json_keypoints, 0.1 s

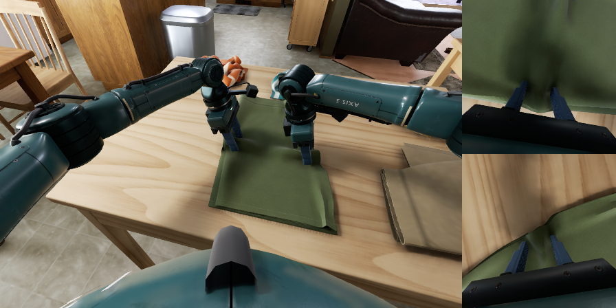R 510 -206 818, -8 -33 -94, -97 25 0, 45. L 559 -14 819, -8 -33 -94, -97 24 0, 47. Base. Head 0 48. Camera 107 0 1260, 67 0 -74, 0 -100 0
{"right": {"points": [520.2, -166.8, 931.3, 542.1, -214.4, 818.6, 478.9, -198.3, 818.4]}, "left": {"points": [569.1, 25.8, 931.3, 526.8, -6.0, 818.4, 591.9, -22.3, 818.6]}, "base": [0.0, 0.0, 0.000], "head": [0.001, 0.837]}

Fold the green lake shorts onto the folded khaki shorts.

{"right": {"points": [521.2, -166.7, 927.3, 539.2, -213.6, 814.3, 481.8, -199.0, 814.7]}, "left": {"points": [569.2, 26.6, 926.2, 530.1, -6.1, 813.5, 588.1, -20.3, 813.4]}, "head": [0.002, 0.837]}
